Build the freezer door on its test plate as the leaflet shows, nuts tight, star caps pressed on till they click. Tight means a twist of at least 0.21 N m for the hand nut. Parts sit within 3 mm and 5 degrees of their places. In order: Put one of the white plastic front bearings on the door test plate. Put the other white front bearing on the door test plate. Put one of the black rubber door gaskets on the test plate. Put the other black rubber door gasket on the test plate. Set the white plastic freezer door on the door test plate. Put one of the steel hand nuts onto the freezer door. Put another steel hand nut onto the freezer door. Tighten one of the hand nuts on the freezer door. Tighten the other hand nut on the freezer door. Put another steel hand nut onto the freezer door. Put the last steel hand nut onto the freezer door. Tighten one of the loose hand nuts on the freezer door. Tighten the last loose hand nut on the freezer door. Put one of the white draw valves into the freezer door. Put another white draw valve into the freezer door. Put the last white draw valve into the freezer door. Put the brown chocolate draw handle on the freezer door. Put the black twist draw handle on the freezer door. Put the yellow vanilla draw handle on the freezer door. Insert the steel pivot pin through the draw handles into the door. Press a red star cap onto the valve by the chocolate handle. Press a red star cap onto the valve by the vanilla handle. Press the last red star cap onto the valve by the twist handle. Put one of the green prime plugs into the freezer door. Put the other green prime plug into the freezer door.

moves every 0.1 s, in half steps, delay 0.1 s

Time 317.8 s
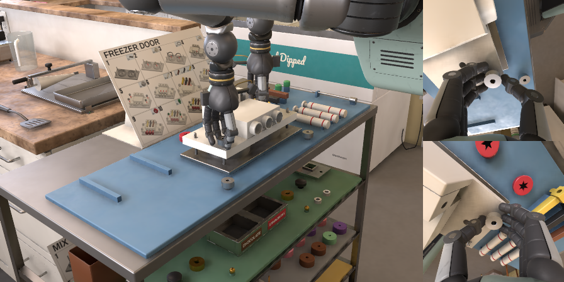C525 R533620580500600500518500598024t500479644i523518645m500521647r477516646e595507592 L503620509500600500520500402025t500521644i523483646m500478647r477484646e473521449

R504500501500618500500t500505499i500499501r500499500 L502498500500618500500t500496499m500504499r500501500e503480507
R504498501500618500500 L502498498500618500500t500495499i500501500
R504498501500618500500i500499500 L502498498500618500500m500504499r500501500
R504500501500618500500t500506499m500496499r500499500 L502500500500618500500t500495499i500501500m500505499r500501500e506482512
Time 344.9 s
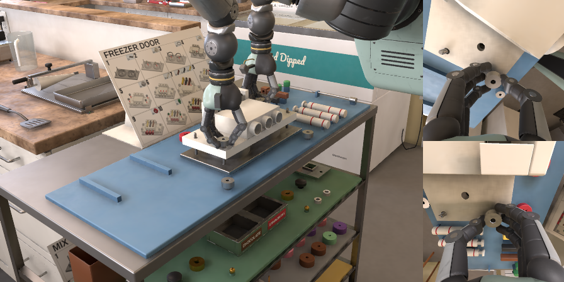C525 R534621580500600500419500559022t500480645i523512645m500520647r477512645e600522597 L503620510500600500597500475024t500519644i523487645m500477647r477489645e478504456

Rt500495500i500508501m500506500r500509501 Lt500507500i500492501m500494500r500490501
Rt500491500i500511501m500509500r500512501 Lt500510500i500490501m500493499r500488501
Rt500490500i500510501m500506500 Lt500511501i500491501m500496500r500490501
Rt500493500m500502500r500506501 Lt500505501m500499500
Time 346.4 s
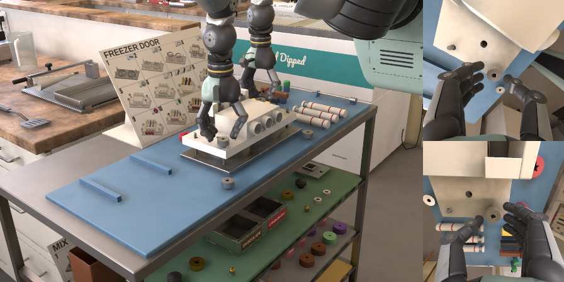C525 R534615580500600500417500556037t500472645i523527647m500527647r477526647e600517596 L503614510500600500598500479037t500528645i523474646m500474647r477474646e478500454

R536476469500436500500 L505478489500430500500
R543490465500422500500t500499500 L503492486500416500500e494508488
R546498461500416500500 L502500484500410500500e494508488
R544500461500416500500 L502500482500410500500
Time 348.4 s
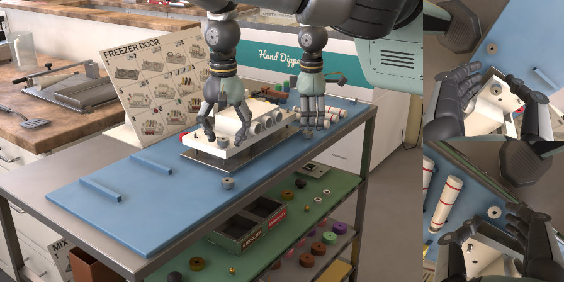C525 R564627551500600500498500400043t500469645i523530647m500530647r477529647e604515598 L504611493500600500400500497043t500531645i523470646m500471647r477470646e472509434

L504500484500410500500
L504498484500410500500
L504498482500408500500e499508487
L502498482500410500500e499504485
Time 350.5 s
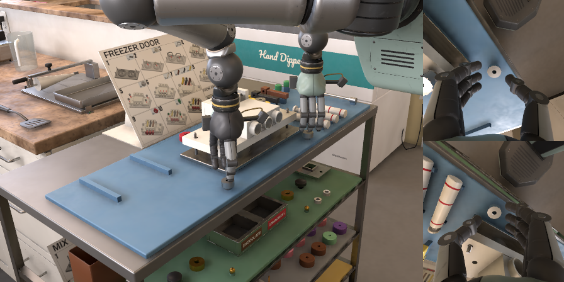C525 R564629550500600500498500400043t500469645i523530647m500530647r477529647e603518598 L505630485500600500515500401043t500531645i523470646m500471647r477470646e470525430

R501528496 L500528498502500500500
R502520498 L502520498
R502512498 L502512498
Re498502500
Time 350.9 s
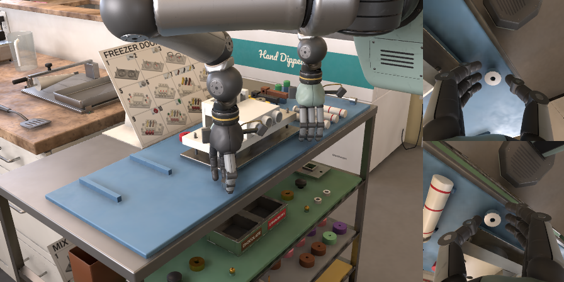C525 R564635550500600500498500400043t500469645i523530647m500530647r477529647e602522598 L505635485500600500515500401043t500531645i523470646m500471647r477470646e470529430

hold
R502498500
Rt500502500i500498500m500498500r500498500 Lt500498500i500501500m500502500r500501500
Rt500505500i500494500m500494500r500495500 Lt500495500i500505500m500506500r500505500
Rt500508500i500491500m500491500r500492500 Lt500491500i500508500m500509500r500508500
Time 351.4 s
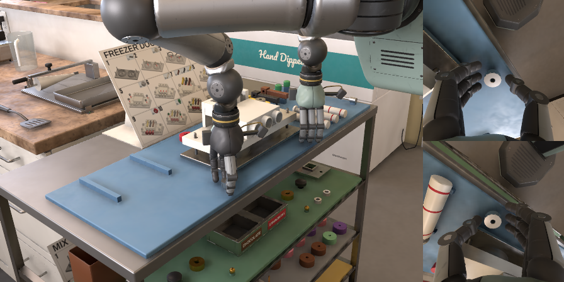C525 R564636550500600500498500400041t500470645i523529647m500529647r477529647e602522598 L505636485500600500515500401041t500531645i523471646m500471647r477471646e470529430

Rt500511500i500494500m500490500r500490500 Lt500489500i500510500m500507500r500510500
Rt500505500i500494500m500495500r500495500 Lt500495500i500504500m500505500r500504500
Ri500495500m500496500r500495500 Lt500495500i500504500m500505500r500504500
Rt500502499i500498499m500498499r500500499 Lt500498499i500499500m500502499r500499500
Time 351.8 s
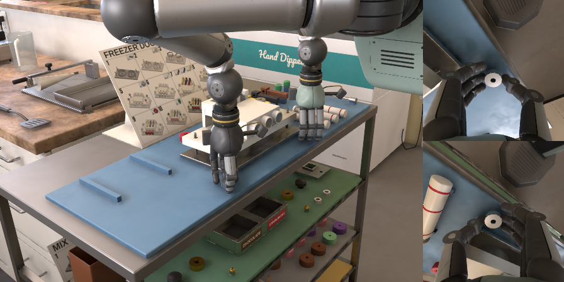C525 R564636550500600500498500400026t500477645i523521647m500521647r477520647e602522598 L505636485500600500515500401026t500522645i523479646m500479647r477479646e470529430

Rt500505498i500498499m500496499r500499499 Lt500495499i500501500m500503499r500501500
R502500498t500506498 Lt500494497i500502499m500504498r500502499
Rt500507498i500498499m500495498r500498499 Lt500494498
Rt500506499r500498500 Lt500494498i500503499m500506498r500503499
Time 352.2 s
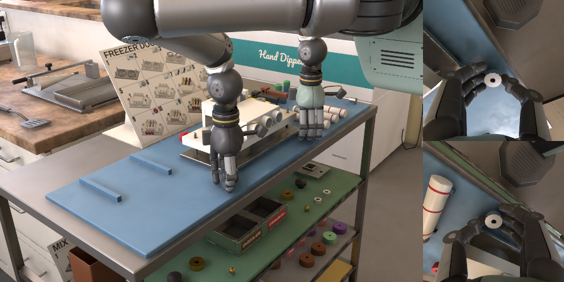C525 R564636550500600500498500400025t500478644i523518646m500521647r477519646e602522598 L505636485500600500515500401024t500520644i523481646m500478647r477481646e470529430

Rt500505499m500494498 Lt500496499
Li500501500r500501500
R502494498 L502494498
R502474498 L504476499
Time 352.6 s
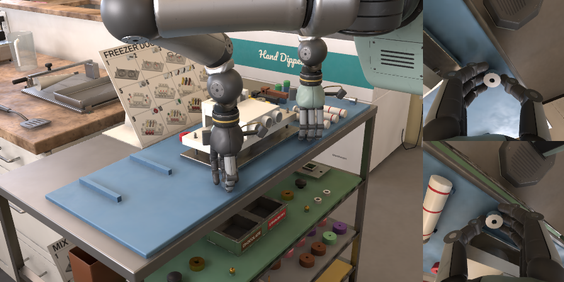C525 R564636550500600500498500400025t500479645i523517645m500521647r477517646e602521598 L505636485500600500515500401024t500520644i523483645m500478647r477482645e470529430

R502448500500496500500 L504452499
R499430504500474500500e513442499 L502420500500498500500e504448491
R497426505500448500500 L496398507500496500500e504434491
R492446508500426500500 L484402533500486500500e506438510
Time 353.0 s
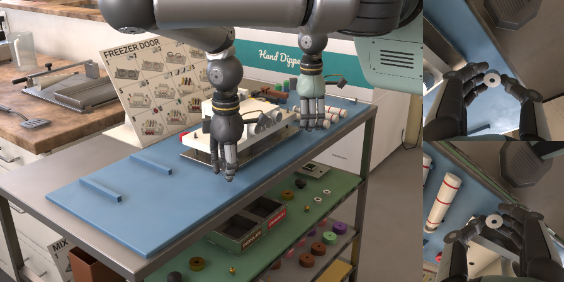C525 R564624551500600500512500401025t500479645i523517645m500521647r477517646e605510597 L504623485500600501515501401024t500520644i523483645m500478647r477482645e471518427

R491478510500414500500 L473428566498472500500e508438545
R489492514500410500500 L459460591498462500500e510456572
R488492516500410500500 L451486606500456500500e510486582
R490492516500410500500 L449498607500456500500e510504584
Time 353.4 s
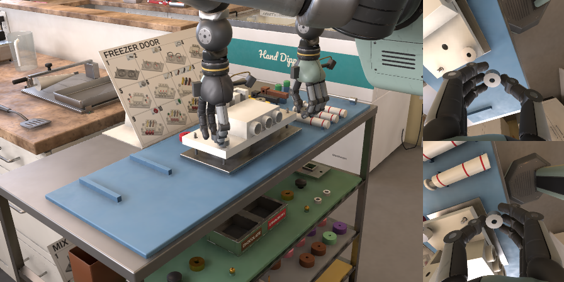C525 R561619553500600500570500428025t500479645i523517645m500521647r477517646e605505596 L497610501500600500538500407024t500520644i523483645m500478647r477482645e473510440

R491490512500408500500 L451500600500456500500e512508581
R490488508502408500500 L458502585502462500500e515510571
R490490508502408500500 L468508567502470500500
R490488510500408500500 L481516539502482502500
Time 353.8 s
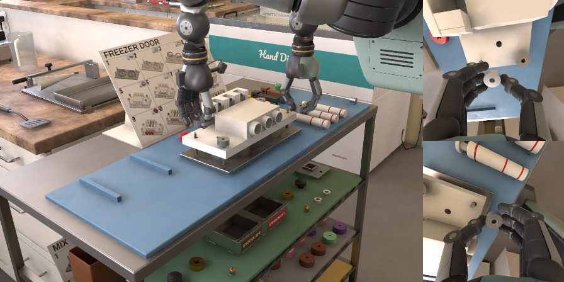C525 R558617556500600500600500490025t500479645i523517645m500521647r477517646e604501595 L487610522501600500564499423024t500520644i523483645m500478647r477482645e476512456

R489488512500410502500e508498502 L493524513502492502500
R489488512500408502500e507506504 L500520502
R491490512500408500500 L502512498
R489490512500408500500
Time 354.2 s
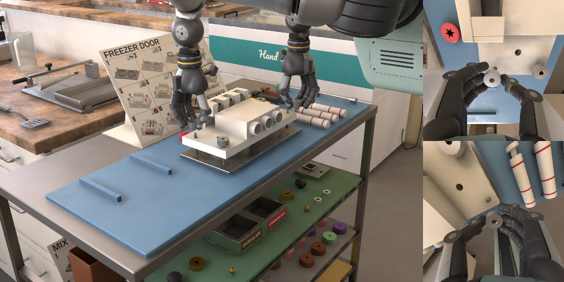C525 R556615559500600500587500549024t500479645i523517645m500521647r477517646e606501595 L485615526500600500569500428024t500520644i523483645m500478647r477482645e476514458

R490490510502408500500
R488490509502408500500e498500500 L500498498
R487490511500410500500e500504502
R489492512500414500500
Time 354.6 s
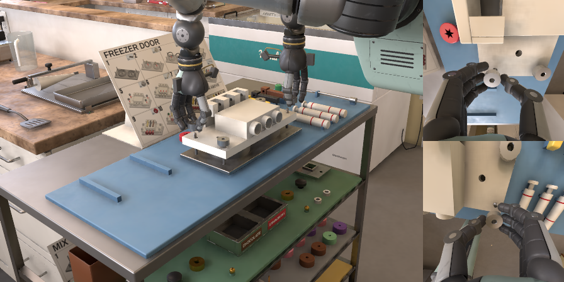C525 R553613562500600500526500596024t500479645i523517645m500521647r477517646e606499594 L485616526500600500569500427024t500520644i523483645m500478647r477482645e476515458

R491494510500424500500
R495502505500444500500
R498510502500464500500
R502512500500482500500
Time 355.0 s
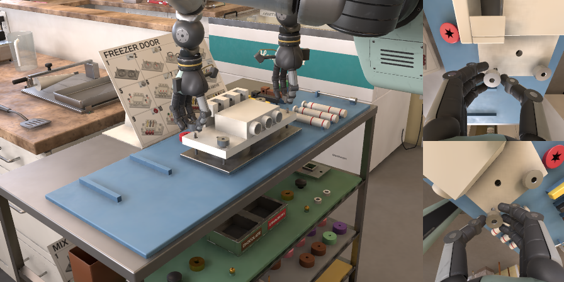C525 R551613564500600500477500597024t500479645i523517645m500521647r477517646e604499594 L485616526500600500569500427024t500520644i523483645m500478647r477482645e476515458

R502510498
R502506498
hold
hold
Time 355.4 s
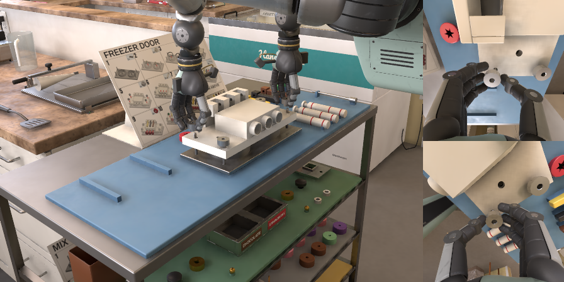C525 R551615564500600500472500596024t500479645i523517645m500521647r477517646e604500594 L485616526500600500569500427024t500520644i523483645m500478647r477482645e476515458

R503500497502486502500 L503500497502488500500
R503502495502474502500 L505500495502476500500
R503504495502472500500 L508500494502472502500
R503506495504474501500 L507502495503474503500
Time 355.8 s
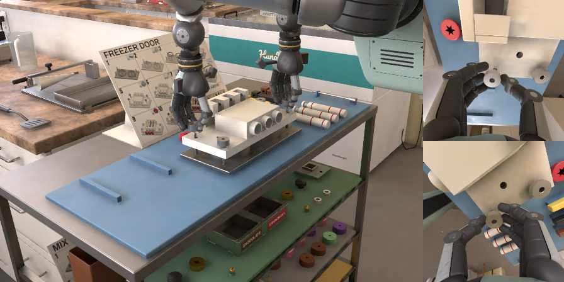C525 R551616564499600500460499592024t500479645i523517645m500521647r477517646e603499594 L485616525499600501577501436024t500520644i523483645m500478647r477482645e476516457

R503508497502482502500 L505508495502482500500
R502510498500492500500 L503512495
R502512500500498500500 L502512498t500495499m500505499
R502510498t500505498i500499500m500495499 L502510498
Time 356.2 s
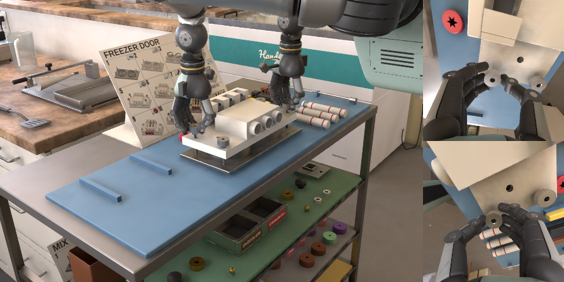C525 R551618563499600501450498587022t500480644i523517645m500520646r477517646e602500593 L486618525498600502583503445022t500519644i523483645m500479646r477482645e475518456

hold
Rt500505499
Rt500504499 L502502498m500507498
L502502498
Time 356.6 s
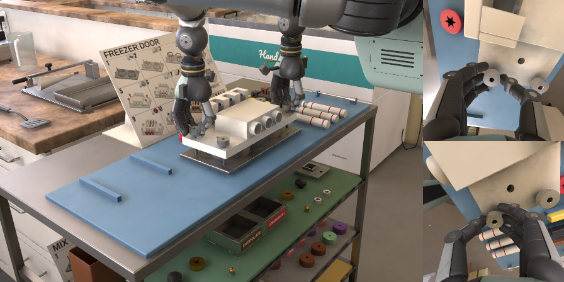C525 R552619563498600502450498587024t500480644i523516645m500522647r477517646e602501594 L486619525498600502583503444023t500518644i523483645m500477647r477482645e475519457

R500502498500508500500 L502500498500508500500
R500502498500550500500e494508499 L500500498500550500500e503488505
R498500498500594500500 L500500498500594500500
R498500498500616500500 L500500498500616500500e505474505
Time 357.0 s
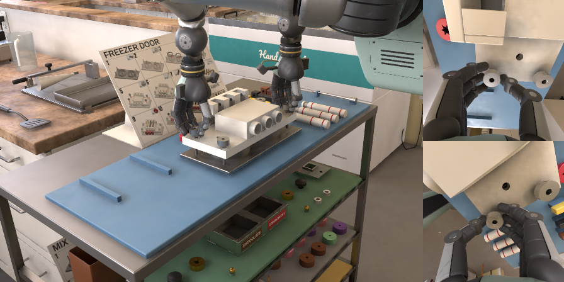C525 R551619563499600502484498599024t500480644i523516645m500522647r477517646e602502594 L486619525499600503558503418023t500518644i523483645m500477647r477482645e476516457

R498500498500620500500 L500500498500618500500
R500500498500618500500 L500500500500618500500
R500500498500618502500e501522506 L502500500500618500500e511476517
R500500498500616502500m500492498r500499500 L502500500500616500500
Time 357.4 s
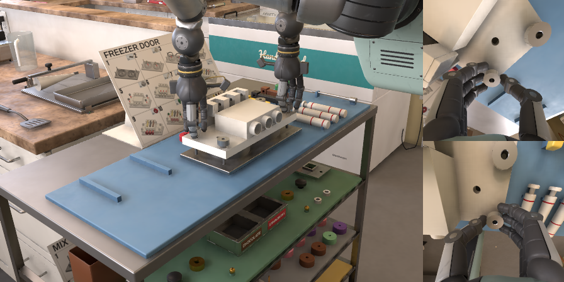C525 R551619563501600502568498573024t500481644i523516645m500522647r477517646e603507596 L485619525501600502472503404023t500519644i523483645m500477647r477482645e477510458

R502500500500616500500 L502498500500618500500e514476522
R502500500500618500500 L502498500500620500500
R502500500500618500500e505520505 L502498500500620500500e519472527
R502500498500616502500 L502498500500616500500
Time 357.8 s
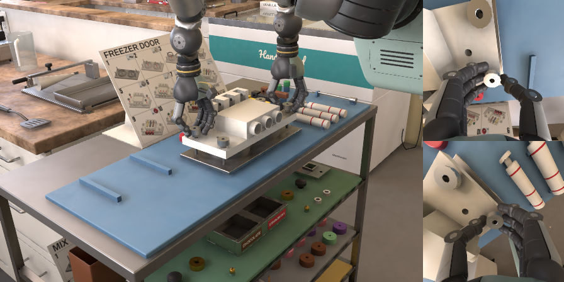C525 R551619564502600501600498493024t500481644i523516645m500522647r477516646e604512597 L485619525503600500407503462024t500519645i523483645m500478647r477482645e480504462

R502498498500614502500 L504500501500614500500e515490526
R502498498500614500500 L504500501500612500500e506506518
R502500498500614500500 L504500499500614500500e502510511
R502500498500614500500 L504500499500614500500e497518505
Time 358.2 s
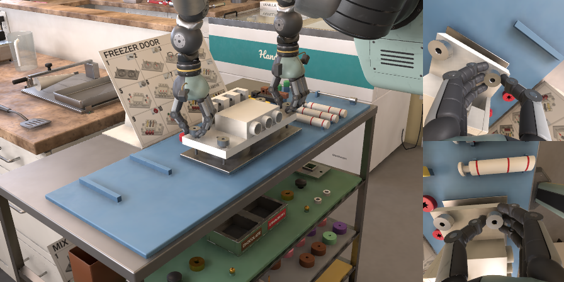C525 R551619564501600499559499420024t500480644i523516645m500522647r477516646e607516599 L485619526502600498411503546024t500519645i523483645m500478647r477482645e482503465

R502500498500616500500 L504500499500616500500e497520505
R502500498500618500500 L507500497500618500500e497516503
R502498498500618502500 L507500497500618500500e497516503
R502500498500618502500e506504501 L507500497500618500500
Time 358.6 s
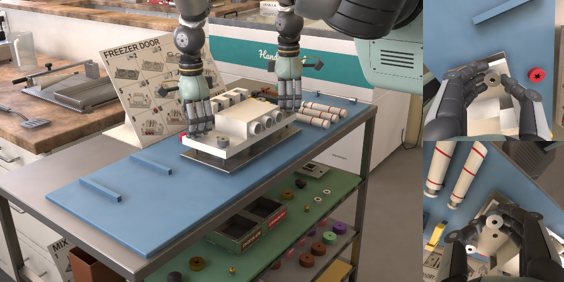C525 R552619564500600498474498403024t500480644i523516645m500522647r477516646e610520600 L485619526500600497480502598024t500519645i523483645m500478647r477482645e481506465

R503500497500616500500e498494500 L505500495500616500500e503498505
R503498497500618500500 L505500495500618500500
R503500497500618500500e502512502 L505500495500618500500e503496505
R503500497500618500500e496500499 L504500493500618502500e502496500
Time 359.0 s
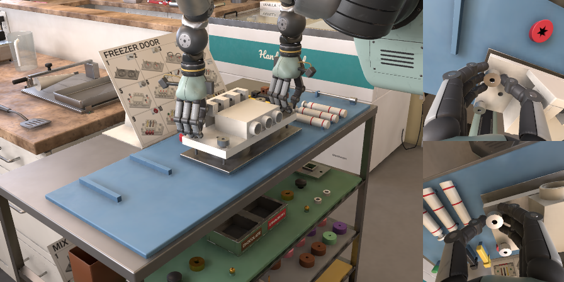C525 R552620564498600499408498460024t500480644i523516645m500522647r477516646e610520601 L486619526498600499564503577024t500519645i523483645m500478647r477482645e482504465

R503500497500618500500e493492496 L504500493500618500500
R503500497500618500500 L502500492500618500500
R501500496500614500500m500493498e498512502 L502500492500614500500m500505499
R501500496500578500500t500501500m500497499 L501500494500578500500t500498499m500502499
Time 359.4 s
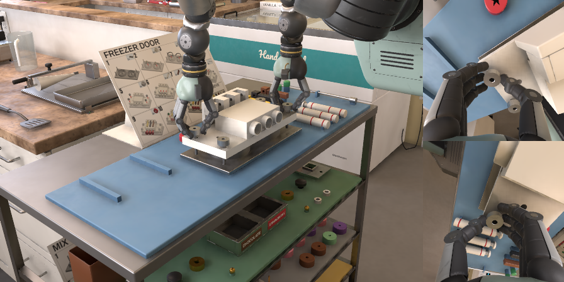C525 R552620564498600500411498545024t500480644i523516645m500522647r477516646e610521600 L486619525497600501600503499024t500519645i523483645m500477647r477482645e483499466

R503498497500532500500t500499500m500501500 L501500496500530500500t500501500m500501500e498504502
R502498498i500501500r500501500 L501500496500506500500i500499500m500500499r500499500
Rt500499500i500502500r500502500 Lt500502500i500498500m500499500r500498500
Rt500499500m500501500
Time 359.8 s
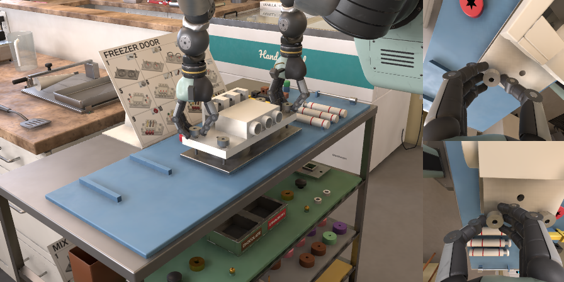C525 R552620564498600501418498558027t500479644i523517645m500523647r477517646e610521600 L486620525498600501599503485027t500521645i523482645m500476647r477481645e483499465

Rt500497500i500503500m500502500r500503500 Lt500503500i500497500m500498500r500497500
Rt500495500i500506500m500505499r500506500 Lt500504500i500496500m500496500r500496500
Ri500506501m500503500r500507501 Lt500504500m500497500
Rt500496500i500505501m500501500 Lt500504500i500497501m500499500r500497501
Ri500503501m500499500 Lt500503500i500497501m500501500r500497501
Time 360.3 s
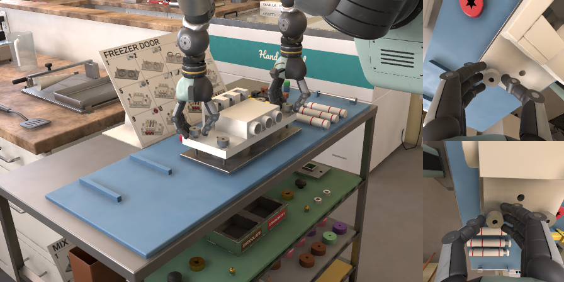C525 R552620564498600501418498557034t500475645i523523646m500527647r477523646e610521600 L486620525498600501599503485034t500524645i523478646m500473647r477478645e483499465

Lm500502500e496512499
R500500498502496500500r500501500 L502498498500496500500
R500500498500460500500i500501500 L500498498500460500500i500499500
R500498500500412500500 L500498500500412498500i500499500r500499500e480544487
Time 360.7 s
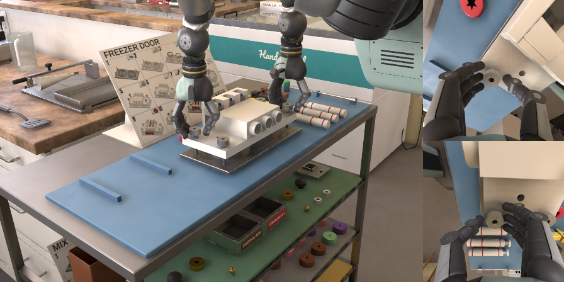C525 R552620564498600501415498553035t500473645i523524646m500526647r477525647e609521600 L486619525497600501599503490035t500527645i523476646m500474647r477475646e482501464

R500498500500388498500 L500500498498388498500
R498498498500382498500e487480493 L498502498498382498500
R498500498500382498500 L500500498500384498500
R500498498502382498500 L501498496502382498500
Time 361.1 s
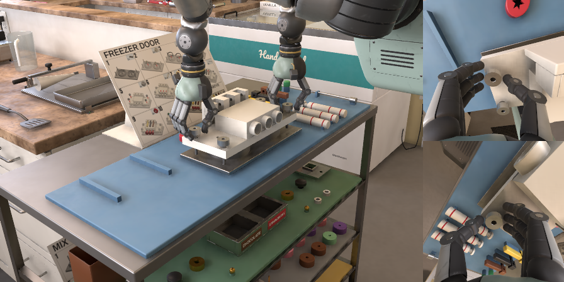C525 R552620564499600500401499484035t500473645i523525646m500526647r477525647e609518600 L486620525499600499581501559035t500527645i523475646m500474647r477475646e479509462

R500498498502382500500e487480493 L500498498502382500500
R500498498500384500500 L502498498500384500500
R502498498500384500500 L502498498500384500500e498520502
R502500500500380500500 L502500498500380500500
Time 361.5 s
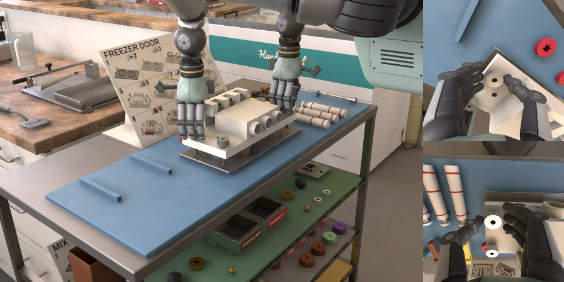C525 R551620564500600500461500408035t500473645i523525646m500526647r477525647e606513598 L486619525500600500494500600034t500527645i523475646m500474647r477475646e476516459

R500498498500382500500e488480491 L502498500500382500500
R500498498502382500500 L500498498500382500500
R502498498502382500500 L500498498500382500500e501506504
R502498498500384500500 L503500497500384500500
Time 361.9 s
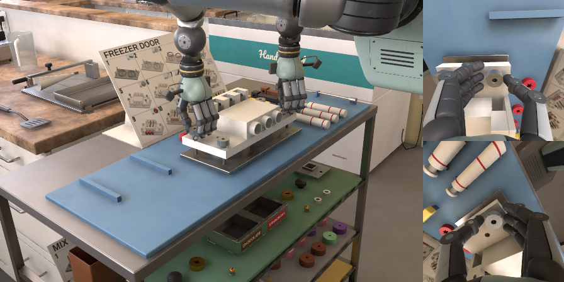C525 R551620564500600500548500412035t500473645i523525646m500526647r477525647e605509597 L486620525500600500418500557035t500527645i523475646m500474647r477475646e476520458

R502498498500382498500e488480489 L502498498500382502500e499504504
R502498498500382500500 L502498498500382500500e502494502
R500498498500382500500 L500496500500382500500e503496507
R500498498500380500500e496500499 L500498498500380500500e501502504
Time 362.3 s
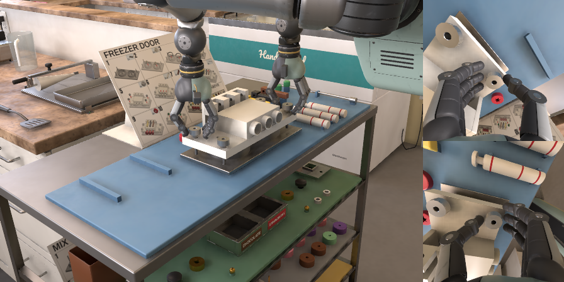C525 R551620564500600500599500483035t500473645i523525646m500526647r477525647e603504595 L486619525500600500404500471035t500527645i523475646m500474647r477475646e476519458

R500498498500382500500 L502500498500384500500e501500504
R504500501500382500500 L502500498500382500500e501506504
R502498500502384500500e500506502 L502498498500382500500e501500504
R502498498500384500500 L500500498500384500500
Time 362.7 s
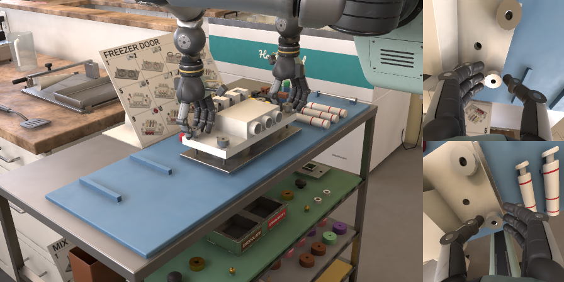C525 R551620564500600500574500567035t500473645i523525646m500526647r477525647e603504595 L486620525500600500464500407035t500527645i523475646m500474647r477475646e476520458

R502498498500384500500e503510503 L502498498500384500500e501500504
R500498498500382500500i500499500m500498500r500499500 L503498497500382500500t500499500i500501500m500501500r500501500e502498502
R503500497500382500500t500504500i500496500m500495500r500496500 L502498498500382502500t500496500i500504500m500505500r500504500
R501498496500386500500i500495500m500494500r500495500 L500500498500386500500i500505500m500505500r500505500
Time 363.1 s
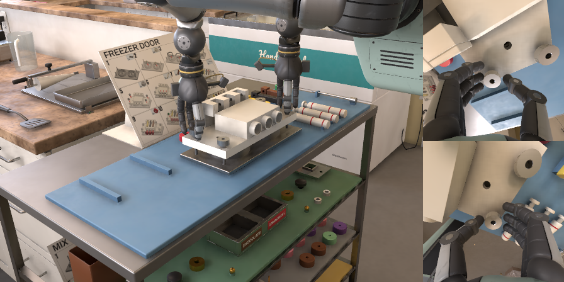C525 R551620564500600500505500600035t500473645i523525646m500526647r477525647e603504595 L486620525500600500540500408034t500527645i523475646m500475647r477475646e476520458

R500496498500422500500t500504500i500495500m500494500r500495500 L500498498500422500500t500496500i500505500m500505500e498514500
R502498498500470500500t500504500i500495500m500495500r500495500 L500498498500470500500t500496500i500505500m500500499r500505500
Rt500501500m500499499 L502498498t500500501i500499500m500501499r500499500
Rt500502500i500500499m500498499r500500499 Lt500498499i500500499m500503499r500501500
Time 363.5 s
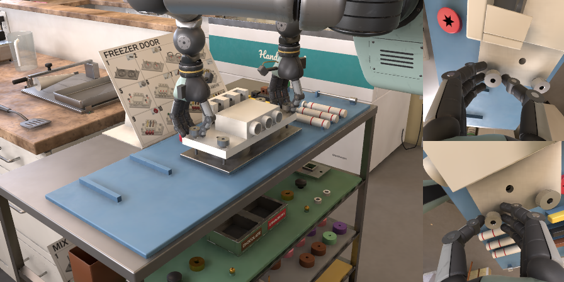C525 R551620564500600500450500587026t500477645i523519646m500521647r477519647e602501594 L485620525500600500583500445027t500522645i523481646m500478647r477480646e475523457

R502498498500504500500t500505498i500499499m500495498r500499499 L502498498500504500500t500495498i500501499m500505499r500501499
R500498498500540500500 L502498498500540500500t500497499i500501500m500504500r500501500
R500498498500588500500t500506499m500494499r500498500 L502498498500588500500
R502498498500612500500t500505499i500499500 L502498498500612500500e506478512
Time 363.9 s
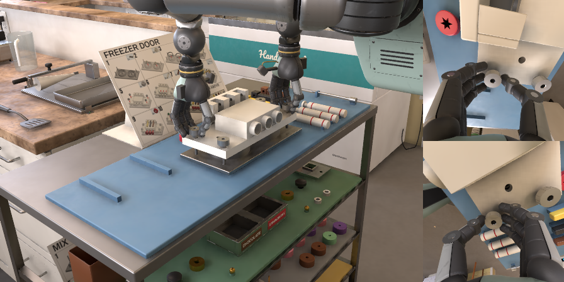C525 R551620564500600500462500592025t500478644i523518646m500521647r477518646e602502594 L485620525500600500576499434025t500521644i523481646m500478647r477481646e475522457

R502500500500616500500 L502498498500616500500t500498500i500501500m500504499r500501500
R502500500500618500500i500498500m500493498r500499500 L500498498500618500500t500497499m500505498e506472510
R502500500502618500500 L500500498500618500500t500496499
R502500498502618500500t500505499 L502498498500618500500i500501500r500501500
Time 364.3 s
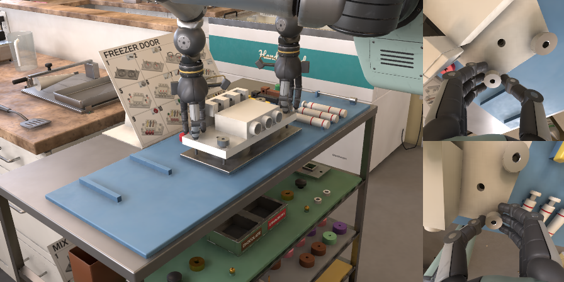C525 R551620564500600500556500583024t500479644i523516646m500520647r477516646e605509597 L485620525500600500487500401025t500521644i523481646m500478647r477481646e477516459

R502500498500618500500e503520505 L502498498500618500500t500495499i500502500m500506499r500502500e508474512
R500500498500618500500 L502498498500618500500
R500500498500618500500 L502498498500618500500
R500500498500618502500 L502500498500618500500i500501499m500507498r500501499e513476517
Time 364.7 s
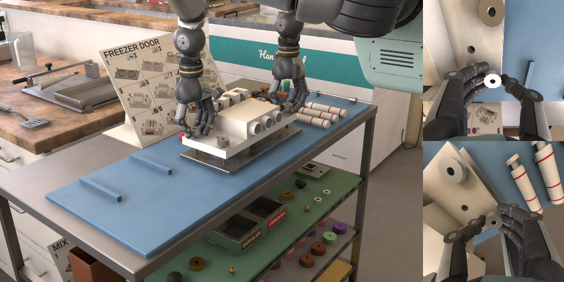C525 R551620564500600500600499508024t500480644i523516646m500521647r477516646e606513598 L485620525499600500414499449025t500521645i523483646m500478647r477483646e478510461

R503500497500616502500 L502500498500616500500t500494498r500501499
R503500497500618500500e500516502 L502498498500618500500e515470516
R501500496500618500500 L502498498500618500500
R501500496500616500500 L503500497500616500500
